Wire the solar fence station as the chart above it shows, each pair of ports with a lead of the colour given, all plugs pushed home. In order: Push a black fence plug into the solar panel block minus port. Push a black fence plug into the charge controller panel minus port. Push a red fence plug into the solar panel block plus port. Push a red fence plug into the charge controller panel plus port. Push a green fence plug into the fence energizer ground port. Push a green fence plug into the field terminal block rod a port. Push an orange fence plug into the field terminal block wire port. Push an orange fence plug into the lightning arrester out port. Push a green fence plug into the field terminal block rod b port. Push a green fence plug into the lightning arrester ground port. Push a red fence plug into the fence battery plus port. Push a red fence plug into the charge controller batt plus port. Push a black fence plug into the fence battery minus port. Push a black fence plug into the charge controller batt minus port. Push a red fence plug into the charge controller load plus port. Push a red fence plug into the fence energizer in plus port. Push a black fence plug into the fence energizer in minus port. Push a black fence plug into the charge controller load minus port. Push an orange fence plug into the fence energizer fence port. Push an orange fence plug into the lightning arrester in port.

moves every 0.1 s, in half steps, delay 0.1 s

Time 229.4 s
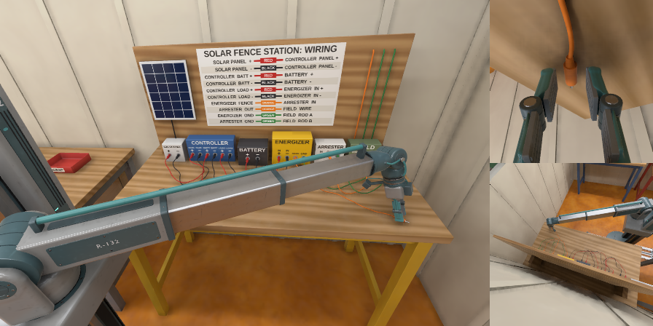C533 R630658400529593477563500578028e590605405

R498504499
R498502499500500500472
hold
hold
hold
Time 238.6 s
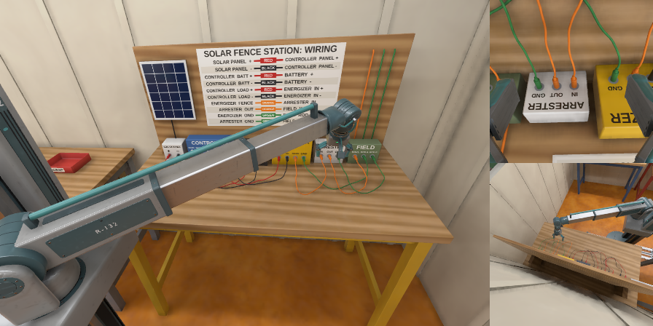C533 R581624453504593537401500512095e556575421

hold
hold
hold
hold
hold
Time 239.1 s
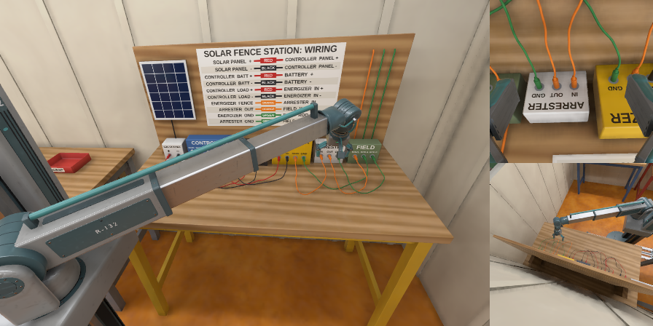C533 R581624453504593537401500512095e556575421

done
